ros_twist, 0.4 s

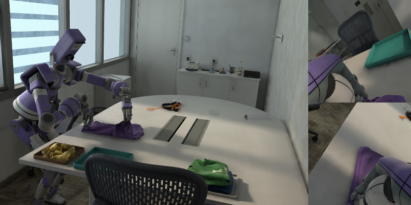R 327 -24 41, -4 -17 -98, 20 97 -17, 0, tips 13 45 125, 23 51 126, 3 47 125, -13 47 122. L 641 -54 134, 15 -26 -95, -48 82 -31, 0, tips 14 -39 125, 21 -50 125, 4 -48 125, -12 -47 122. Base. Camera 1359 -1880 782, -27 93 -26, 95 29 6

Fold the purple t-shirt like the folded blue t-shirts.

right_twist: {linear: {x: 0.000, y: 0.000, z: 0.000}, angular: {x: 0.00, y: 0.00, z: 0.00}}
right_gripper: {position: 0.000}
right_thumb: {thumb_x: 0.000, thumb_y: 0.000, thumb_z: 0.000}
right_index: {index_x: 0.000, index_y: 0.000, index_z: 0.000}
right_middle: {middle_x: 0.000, middle_y: 0.000, middle_z: 0.000}
right_ring: {ring_x: 0.000, ring_y: 0.000, ring_z: 0.000}
left_twist: {linear: {x: -0.001, y: 0.012, z: -0.011}, angular: {x: 0.00, y: 0.00, z: 0.00}}
left_gripper: {position: 0.000}
left_thumb: {thumb_x: 0.000, thumb_y: 0.000, thumb_z: 0.000}
left_index: {index_x: 0.000, index_y: 0.000, index_z: 0.000}
left_middle: {middle_x: 0.000, middle_y: 0.000, middle_z: 0.000}
left_ring: {ring_x: 0.000, ring_y: 0.000, ring_z: 0.000}
cmd_vel: {linear: {x: 0.000, y: 0.000}, angular: {z: 0.000}}
